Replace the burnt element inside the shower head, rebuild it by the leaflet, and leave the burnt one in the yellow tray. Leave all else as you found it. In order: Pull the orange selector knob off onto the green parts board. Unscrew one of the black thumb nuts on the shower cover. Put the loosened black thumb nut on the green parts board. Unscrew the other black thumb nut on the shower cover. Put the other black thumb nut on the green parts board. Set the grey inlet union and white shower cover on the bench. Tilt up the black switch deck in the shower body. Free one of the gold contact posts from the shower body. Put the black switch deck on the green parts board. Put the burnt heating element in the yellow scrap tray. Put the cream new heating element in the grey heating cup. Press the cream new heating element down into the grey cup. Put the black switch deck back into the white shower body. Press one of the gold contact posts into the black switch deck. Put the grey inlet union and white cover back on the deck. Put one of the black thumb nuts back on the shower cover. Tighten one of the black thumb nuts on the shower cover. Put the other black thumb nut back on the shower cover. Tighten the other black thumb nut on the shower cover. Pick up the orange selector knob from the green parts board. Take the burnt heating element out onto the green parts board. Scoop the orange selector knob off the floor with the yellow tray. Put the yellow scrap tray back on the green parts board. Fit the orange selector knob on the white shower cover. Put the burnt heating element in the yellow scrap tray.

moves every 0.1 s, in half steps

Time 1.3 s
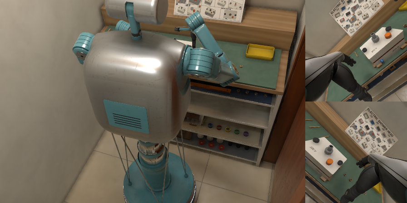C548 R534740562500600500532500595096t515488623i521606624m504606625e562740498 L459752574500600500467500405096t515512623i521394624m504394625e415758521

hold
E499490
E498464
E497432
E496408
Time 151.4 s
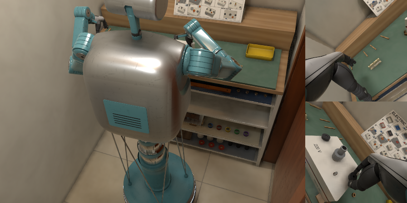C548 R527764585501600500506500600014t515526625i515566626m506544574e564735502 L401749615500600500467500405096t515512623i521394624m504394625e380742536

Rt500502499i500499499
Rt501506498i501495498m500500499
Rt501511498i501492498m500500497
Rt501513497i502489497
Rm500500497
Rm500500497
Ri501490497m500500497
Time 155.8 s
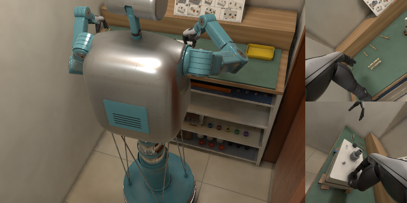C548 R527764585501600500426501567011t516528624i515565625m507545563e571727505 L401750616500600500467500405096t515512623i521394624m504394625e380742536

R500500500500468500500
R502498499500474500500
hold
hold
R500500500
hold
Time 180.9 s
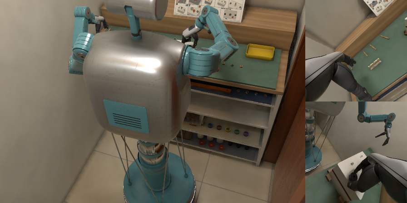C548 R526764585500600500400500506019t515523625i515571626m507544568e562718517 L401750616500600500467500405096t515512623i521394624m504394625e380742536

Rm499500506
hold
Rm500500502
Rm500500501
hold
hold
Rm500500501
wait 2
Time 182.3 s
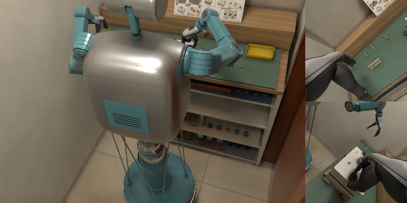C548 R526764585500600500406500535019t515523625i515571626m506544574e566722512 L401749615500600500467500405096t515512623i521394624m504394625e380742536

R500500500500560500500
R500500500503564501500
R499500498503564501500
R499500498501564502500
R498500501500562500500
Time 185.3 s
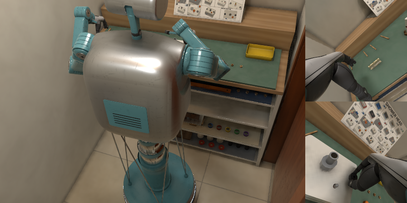C548 R526764585501600501555499584012t515527624i515564626m506544572e552738507 L401750616500600500467500405096t515512623i521394624m504394625e380742536

Rm500500497
Rm500500497
Rm500500497
hold
Rm500500497
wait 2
Rm500500497
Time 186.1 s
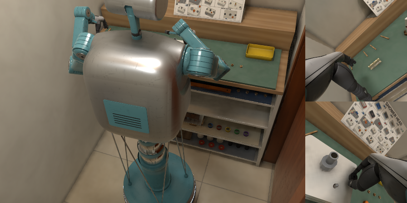C548 R526764585501600501555499584012t516527624i515564626m506544567e552738506 L401750616500600500467500405096t515512623i521394624m504394625e380742536

hold
hold
Rm500501498
hold
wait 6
R499498498500490500500
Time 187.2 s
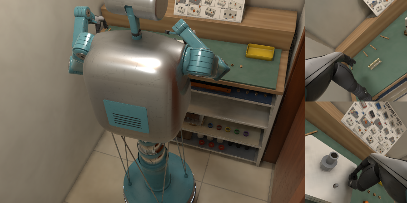C548 R526764585501600501555499584012t516527624i515565626m506545563e552738506 L401750616500600500467500405096t515512623i521394624m504394625e380742536

R499500498500462500500
R500500500500436500500
R500500500500426500500
R500498500500430500500
R500498500498434501500
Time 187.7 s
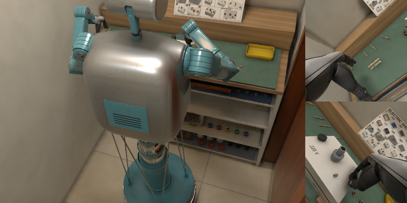C548 R526764585502600501508499600012t516528624i515565626m506545563e563736502 L401749615500600500467500405096t515512623i521394624m504394625e380742536

R500500500499434503500
R502500499501438502500
R502498499501442502500
R500500500500444500500
R500500500500446500500
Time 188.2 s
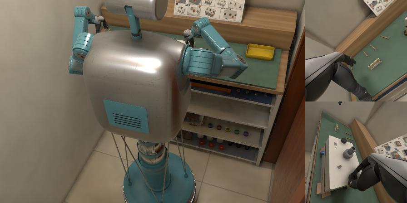C548 R526764585500600501455499589012t516528624i515565626m506545563e570731501 L401750616500600500467500405096t515512623i521394624m504394625e380742536

R502498499498444501500
R502500499498440501500
R500500500500436500500
R500500500500436500500
R500500500500438500500t499510497
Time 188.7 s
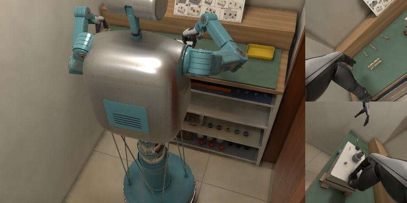C548 R526764585499600501416499554012t516528624i515565626m506545563e570725507 L401749615500600500467500405096t515512623i521394624m504394625e380742536

R500500500499442498500
R502498499499446498500
R500498500500448500500
R500498500500456500500
R500500500500474500500
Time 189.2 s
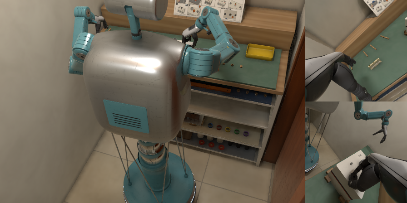C548 R526764585499600500400499510012t516528624i515565626m506545563e562719517 L401750616500600500467500405096t515512623i521394624m504394625e380742536

hold
hold
R500500500500500500500
hold
R500498500
hold
R500496500
hold
R500496500
R500500500
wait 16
R500500500t500506499i501494499
Rt500501500i500499500
Rt500499500i500501500
Rt500498500i500501500
Rt500498500i500502500
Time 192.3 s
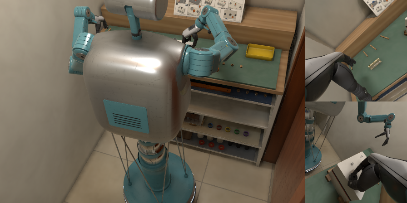C548 R526764585499600500400499506015t516525624i515567626m506545563e561718517 L401750616500600500467500405096t515512623i521394624m504394625e380742536

Rt500497500i500503500
Rt500497500i500504500
Rt500498500m500499504
Rm500498507
Ri500500499m500498507
Rm500500506
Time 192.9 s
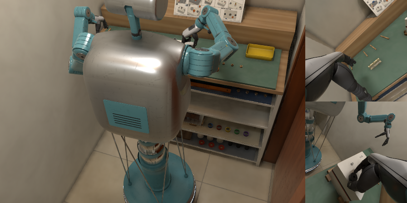C548 R526764585499600500400499506019t516523624i515571626m506543569e561718517 L401750616500600500467500405096t515512623i521394624m504394625e380742536

Rm500500505
Rm500500502
Rm500500502
hold
Rm500501502
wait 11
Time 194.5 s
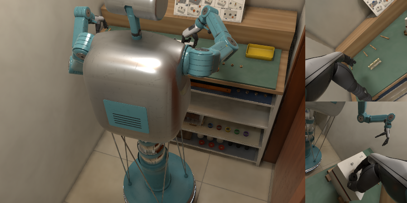C548 R526764585499600500400499506019t515523624i515570625m506544574e561718517 L401750616500600500467500405096t515512623i521394624m504394625e380742536

R500500500500512500500
R500500500500530500500
R502500499500544500500
R502500499500550500500
R500500500500556500500
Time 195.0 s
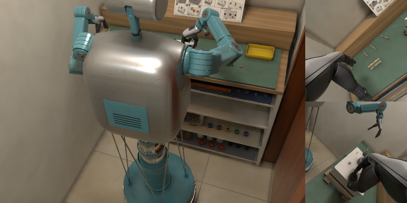C548 R526764585499600500405499533019t515523624i515570625m506544574e566722511 L401749615500600500467500405096t515512623i521394624m504394625e380742536

R500500500502560499500
R500500500503564501500
R499500498501564502500
R497500499501562502500
R498500501500560500500
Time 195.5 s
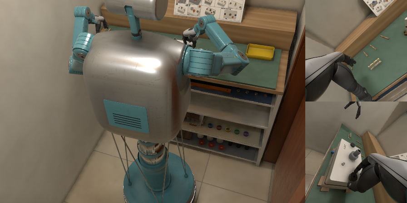C548 R526764585500600501437499577019t516523624i515570625m506544574e571728502 L401749615500600500467500405096t515512623i521394624m504394625e380742536

R500500500500548500500
R500500500500526500500
hold
hold
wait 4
Rt500505500i500496500
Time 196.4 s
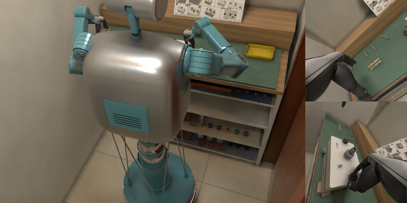C548 R526764585500600501455499589019t516523624i515570625m506544574e571730501 L401750616500600500467500405096t515512623i521394624m504394625e380742536

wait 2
Rt500504500i500496500
Rt500499500i500496500
Rt500502500i500499500
Rt500506499i501495499m500500498
Rt500510497i501492497m500500497
Rt500510497i501491497
Rt500511497i501490497m500500497
Rm500500497
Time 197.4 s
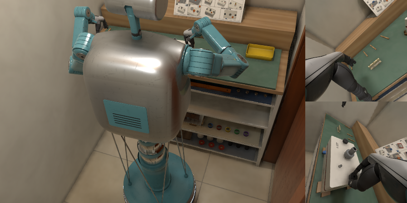C548 R526764585500600501455499589011t515528624i515565625m507544571e571730501 L401750616500600500467500405096t515512623i521394624m504394625e380742536

Rm500500497
Rm500500497
hold
Rm500500497
hold
Rm500500497
hold
Rm500500497
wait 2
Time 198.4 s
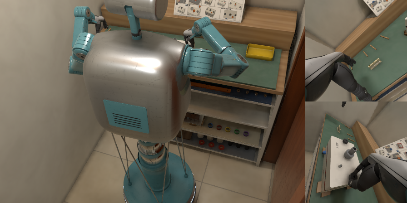C548 R526764585500600501455499589011t515528624i515565625m507544563e571730501 L401750616500600500467500405096t515512623i521394624m504394625e380742536

hold
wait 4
R500500500500488500500
R500500500500468500500
R500500500500452500500
R500500500500446500500
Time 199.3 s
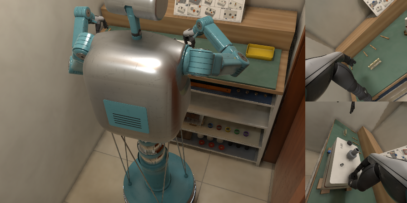C548 R526764585500600501439499579011t515528624i515566625m507544563e572728502 L401749615500600500467500405096t515512623i521394624m504394625e380742536

R500500500498442501500
R501498502498438501500
R501500502500436500500
R500500500500440500500
R500498500500446500500
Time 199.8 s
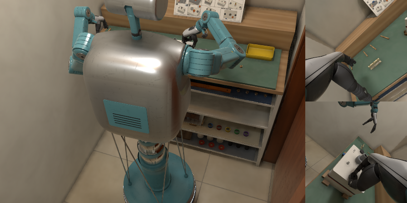C548 R526764585499600500407499537011t516528624i515566625m507544563e568723510 L401749615500600500467500405096t515512623i521394624m504394625e380742536

R500498500500448500500
R500500500500454500500
R500500500500470500500
hold
hold
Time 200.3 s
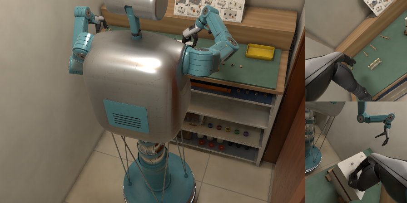C548 R526764585498600500400498506011t516528624i515566625m507544563e562718517 L401750616500600500467500405096t515512623i521394624m504394625e380742536

hold
R500500500500500500500
R500498500
hold
R500496500
hold
R500496500
R500500500
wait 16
R500500500t500506499i501494499
Rt500501500i500499500
Rt500499500i500501500
Rt500498500i500502500
Rt500498500i500502500
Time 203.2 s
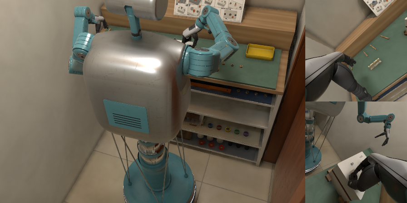C548 R526764585499600500400499506015t516526624i515568625m507544563e562718517 L401750616500600500467500405096t515512623i521394624m504394625e380742536

Rt500498500i500502500
Ri500501500
Rt500498500m500499505
Ri500501500m500499506
Rm499501507
Rm499500506
Rm500500505
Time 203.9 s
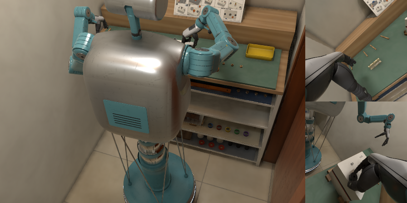C548 R526764585499600500400499506018t516524624i515570625m506544570e562718517 L401750615500600500467500405096t515512623i521394624m504394625e380742536

hold
Rm500500502
Rm500501502
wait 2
R500500500500510500500
R500500500500528500500
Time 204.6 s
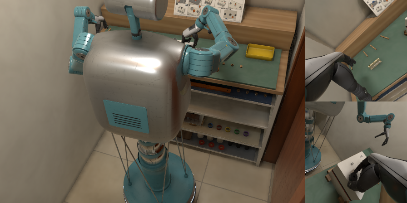C548 R526764585499600500400499508018t516524624i515570625m507544574e562718517 L401750616500600500467500405096t515512623i521394624m504394625e380742536

R500500500500542500500
R500500500500548500500
R500500500500554500500
R499500498501560502500
R499500498503562501500
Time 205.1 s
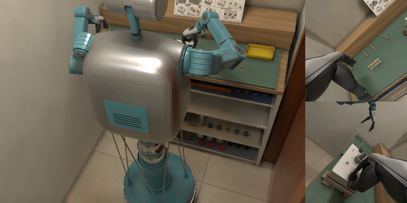C548 R526764585499600500414499550018t516524624i515570625m507544574e569725507 L401750616500600500467500405096t515512623i521394624m504394625e380742536

R500500500502562499500
R500500500500562500500
R498500501501562502500
R498500501501562502500
R498500501500560500500
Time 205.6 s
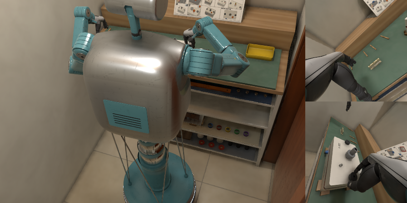C548 R526764585500600502453498588018t516524624i515570625m507544574e571730501 L401749615500600500467500405096t515512623i521394624m504394625e380742536

R497500499500558500500
R500500500500560500500
R500500500500562500500
R500500500500564500500
R500502500500564500500
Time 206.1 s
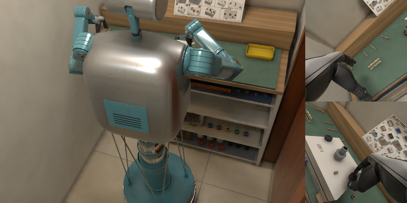C548 R527764585500600502506498600018t516524624i515570625m507544574e565735501 L401749615500600500467500405096t515512623i521394624m504394625e380742536

R498500501502564499500
R498500501501564497500
R498500501499560498500
R500500500499540498500
R500500500
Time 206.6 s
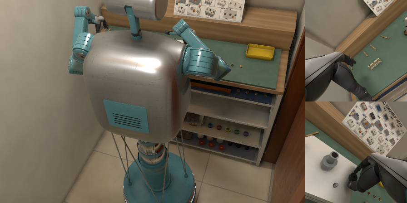C548 R526763585501600502554498584018t516524624i515570625m507544574e553738506 L401750616500600500467500405096t515512623i521394624m504394625e380742536

R501502497500502500500
hold
hold
hold
hold
Rt499505500i500495500
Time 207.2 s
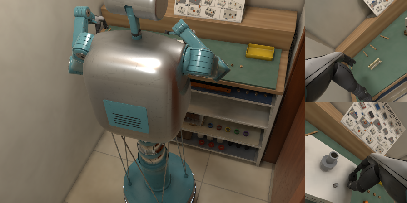C548 R526764585501600502555498583018t516524624i515570625m507544574e552739506 L401749615500600500467500405096t515512623i521394624m504394625e380742536

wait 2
Rt500499500
Rt501503499i501496499m500500499
Rt501508498i501492498m500500497
Rt501511497i502490497
Rm500500497
Rm500500497
Ri501491498m500500497
Rm500500497
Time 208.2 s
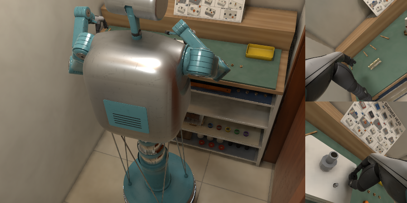C548 R527764585501600502555498583011t515528624i516566625m507544569e553739506 L401749615500600500467500405096t515512623i521394624m504394625e380742536

Rm500500497
hold
Rm500500497
hold
Rm500500497
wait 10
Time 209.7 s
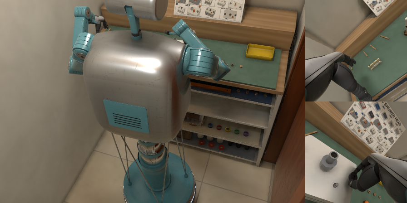C548 R527764585501600502555498583011t515528624i515566625m507544563e553739506 L401749615500600500467500405096t515512623i521394624m504394625e380742536

R500500500500484500500
R500500500500454500500
R501500502500430500500
R500498500500426500500
R500498500500430500500
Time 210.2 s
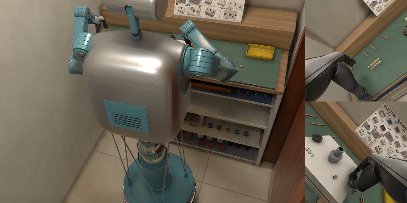C548 R527764585501600502517498598011t516528624i515566625m507544563e562737502 L401749615500600500467500405096t515512623i521394624m504394625e380742536

R500500500498434501500
R500500500498438501500
R501498502499440503500
R500500500501444502500
R500500500500446500500
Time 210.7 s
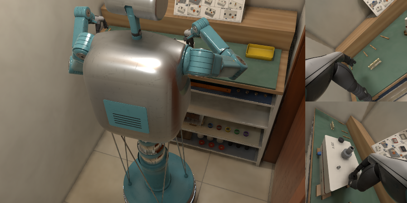C548 R527764585500600502463498593011t516528624i515566625m507544563e570732500 L401750615500600500467500405096t515512623i521394624m504394625e380742536

R500500500500448500500
R500500500498446501500
R500500500498440501500
R500500500500436500500
R501500502500436500500
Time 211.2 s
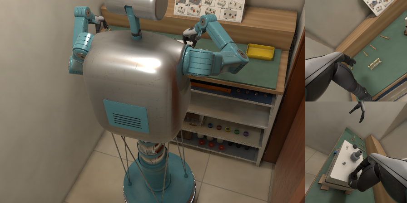C548 R527764585499600501422499563011t515528624i515566625m507544563e571726505 L401750615500600500467500405096t515512623i521394624m504394625e380742536

R500500500500440500500
R500500500500444500500
R500500500500448500500
R500498500500450500500
R500498500499456498500
